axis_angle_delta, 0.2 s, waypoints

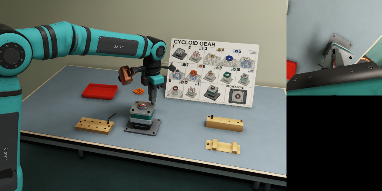R 572 -427 122, 0 0 -100, -81 -58 0, 9. Camera -499 -557 749, 86 14 -49, 15 -99 -1

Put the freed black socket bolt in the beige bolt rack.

position: 0.0 -0.1 1.9; rotation: 0.02 -0.02 -1.00 13.1; gripper: 0.0
